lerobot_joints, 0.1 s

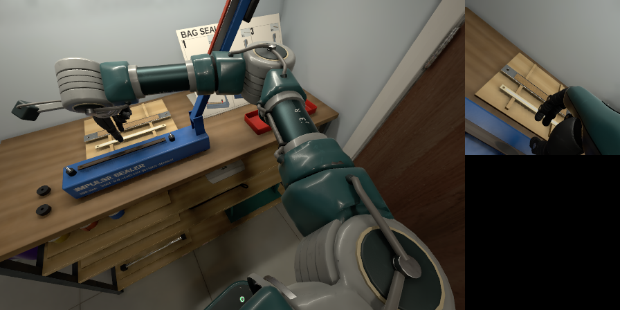R joints 96 32 -90 101 -123 84 -100, 607 -38 117, 5 0 -100, 99 -16 5, 24, tips 15 28 124, 24 66 125, 6 66 125, -10 40 66, -21 39 60. Torso joints 519. Base. Camera 114 -50 476, 51 -40 -77, -62 -79 0
{"j1.pos": 96.3, "j2.pos": 31.5, "j3.pos": -89.7, "j4.pos": 100.7, "j5.pos": -123.1, "j6.pos": 84.5, "j7.pos": -100.1, "grip.pos": 25, "thumb_x.pos": 15.1, "thumb_y.pos": 27.6, "thumb_z.pos": 123.9, "index_x.pos": 23.6, "index_y.pos": 66.0, "index_z.pos": 125.0, "middle_x.pos": 6.2, "middle_y.pos": 66.3, "middle_z.pos": 125.1, "ring_x.pos": -10.2, "ring_y.pos": 40.1, "ring_z.pos": 66.2, "little_x.pos": -21.3, "little_y.pos": 39.0, "little_z.pos": 60.0, "t1.pos": 518.5, "forward.pos": 0.0, "left.pos": 0.0, "turn_left.pos": 0.0}

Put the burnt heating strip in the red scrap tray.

{"j1.pos": 96.6, "j2.pos": 31.8, "j3.pos": -89.6, "j4.pos": 105.6, "j5.pos": -122.7, "j6.pos": 87.4, "j7.pos": -96.4, "grip.pos": 25, "thumb_x.pos": 15.2, "thumb_y.pos": 27.1, "thumb_z.pos": 123.9, "index_x.pos": 23.6, "index_y.pos": 66.1, "index_z.pos": 125.0, "middle_x.pos": 6.2, "middle_y.pos": 66.6, "middle_z.pos": 125.1, "ring_x.pos": -10.3, "ring_y.pos": 40.2, "ring_z.pos": 66.3, "little_x.pos": -21.1, "little_y.pos": 39.0, "little_z.pos": 60.0, "t1.pos": 518.5, "forward.pos": 0.0, "left.pos": -0.1, "turn_left.pos": 0.0}
